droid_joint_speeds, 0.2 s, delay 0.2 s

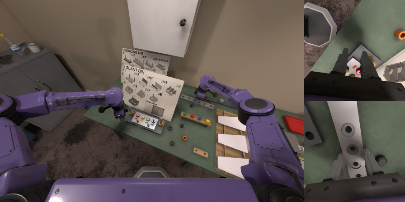R joints 86 33 62 44 -48 -80 -32, 639 -364 16, 0 0 -100, -89 45 0, 44. L joints 105 49 60 115 -65 -82 4, 444 181 91, -1 0 -100, 99 13 -1, 31. Torso joints 782. Base. Head 0 52. Camera 126 0 671, 62 0 -79, 0 -100 0

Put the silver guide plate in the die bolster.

[0.00, 0.07, 0.26, 0.04, -0.12, -0.23, 0.12, 0.64, -0.03, -0.03, 0.00, -0.04, -0.01, 0.02, -0.01, 0.67, 0.008, 0.000, 0.000, 0.00, 0.00, 0.00]
